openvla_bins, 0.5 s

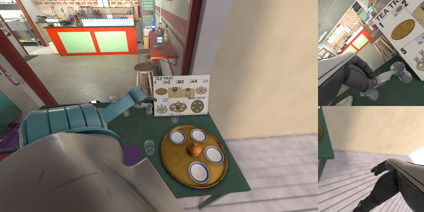R 446 401 245, 0 74 67, 79 -41 46, 96, tips 15 -12 123, 21 106 124, 4 106 125. L -129 -20 773, -5 59 81, 24 79 -56, 0, tips 15 -42 123, 20 -54 124, 5 -58 123. Base. Head 52 42. Camera 673, 0 -74 -67

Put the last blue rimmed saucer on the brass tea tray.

128 128 128 128 128 128 255 128 128 128 128 128 128 128 128 128 166 160 103 128 140 137 0 128 128 128 128 128 128 128 128 128 128 128 128 128 128
